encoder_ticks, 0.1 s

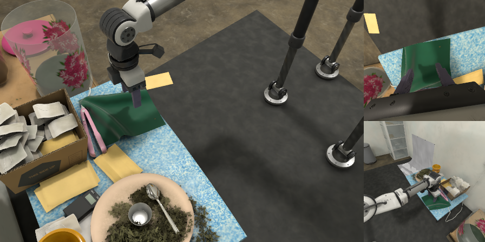R joints 72 44 -86 80 44 -85 8, 712 -202 69, 1 0 -100, 0 100 0, 56. Torso joints 403. Camera 902 362 737, -31 -50 -81, -85 53 -1
2862,2552,1070,2953,2550,1084,2143,56,403

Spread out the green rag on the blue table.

2885,2554,1062,2921,2552,1108,2103,56,401
